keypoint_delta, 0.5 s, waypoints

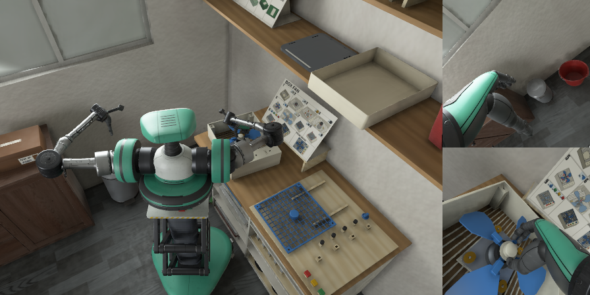R 114 1381 1355, -1 100 0, 82 0 57, 39, tips 14 20 124, 24 73 125, 6 74 125, -9 40 65, -22 40 59. L -611 1175 1212, 0 100 0, 42 0 -91, 96, tips 15 12 123, 21 -106 124, 4 -106 125, -13 -107 122, -28 -104 102. Base. Camera 2271, 0 74 67, 100 1 0

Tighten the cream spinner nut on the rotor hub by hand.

R500509499527500487471499516t501504500i500497500m500496500r499500501l500500501 L500500500499501500500500501 B500500500
